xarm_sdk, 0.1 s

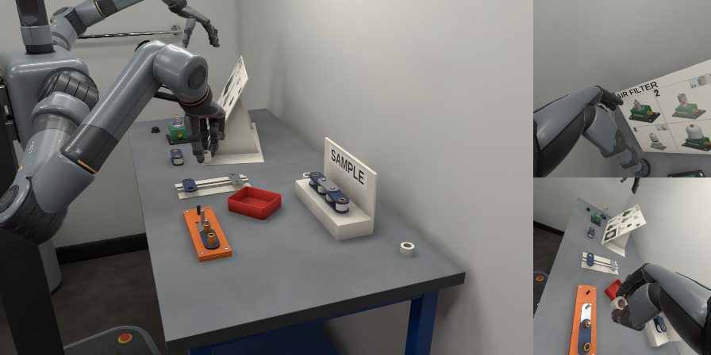R 273 -409 209, 1 2 -100, 72 69 2, 20, tips 17 27 123, 25 64 125, 6 64 124, -14 43 56. L 591 281 321, 1 0 -100, -100 0 -1, 96, tips 17 13 122, 29 -106 123, 6 -107 125, -18 -107 121. Base. Camera -106 -1281 560, 48 78 -40, 85 -53 -2
right.set_servo_cartesian([273.0, -409.0, 208.9, 179.1, -0.4, 133.6])
right.set_gripper_position(178)
right.move_thumb(16.9, 27.4, 123.2)
right.move_index(25.1, 64.3, 124.7)
right.move_middle(5.6, 63.8, 124.4)
right.move_ring(-13.5, 42.6, 56.1)
left.set_servo_cartesian([591.4, 281.3, 321.5, -179.5, 0.0, -90.0])
left.set_gripper_position(850)
left.move_thumb(16.9, 12.6, 122.0)
left.move_index(29.1, -106.0, 123.5)
left.move_middle(5.6, -106.9, 124.6)
left.move_ring(-18.0, -107.0, 121.0)
base.move(0.0, 0.0, 0.0)

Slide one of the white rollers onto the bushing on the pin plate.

right.set_servo_cartesian([262.0, -409.8, 161.5, 179.0, -1.3, 135.8])
right.set_gripper_position(49)
right.move_thumb(18.9, 39.4, 120.2)
right.move_index(24.1, 56.0, 122.1)
right.move_middle(5.6, 58.5, 122.4)
right.move_ring(-13.4, 42.4, 56.2)
left.set_servo_cartesian([591.6, 281.4, 321.4, -179.4, 0.0, -90.0])
base.move(-0.1, 0.0, 0.0)
